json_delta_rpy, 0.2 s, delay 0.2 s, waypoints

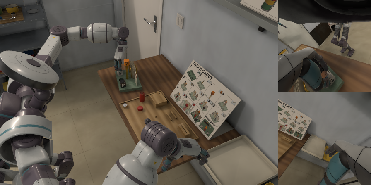R 675 -497 337, 0 0 -100, 100 0 0, 119, tips 21 -14 152, 30 130 154, 6 130 155. L 645 505 87, 0 0 -100, 39 92 0, 25, tips 21 -34 153, 34 -79 155, 8 -79 154. Camera 386 -908 1122, 21 71 -67, 96 -28 0

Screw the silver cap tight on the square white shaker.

{"right": {"position": {"x": 0.1, "y": -0.8, "z": 0.1}, "thumb": {"thumb_x": -0.1, "thumb_y": 0.1, "thumb_z": 0.0}, "middle": {"middle_x": -0.1, "middle_y": 0.0, "middle_z": 0.0}}, "left": {"position": {"x": -0.4, "y": -0.9, "z": -1.0}, "rotation": {"roll": 0.2, "pitch": 0.2, "yaw": 26.4}, "grip": 0.29, "thumb": {"thumb_x": 0.9, "thumb_y": 4.8, "thumb_z": 0.1}, "index": {"index_x": 0.0, "index_y": -4.2, "index_z": 0.0}, "middle": {"middle_x": 0.0, "middle_y": -5.5, "middle_z": 0.1}}}
